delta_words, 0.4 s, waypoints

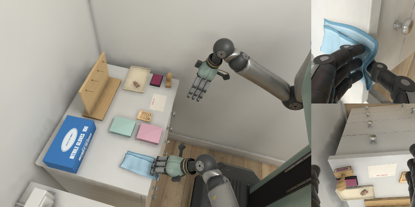R 217 787 682, -24 97 7, -26 0 -97, 126, tips 0 -75 145, 23 74 147, 0 74 147, -23 74 147. L 36 903 325, -68 71 19, 68 71 -19, 1, tips 0 11 145, 23 -6 148, 0 -8 147, -23 -6 147. Camera 1714, 3 81 59, 100 -4 0

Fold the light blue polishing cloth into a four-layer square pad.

R right 0 L right 1 down 1 tipaway 0 close 1t500494499i500507499m500506499r500506499
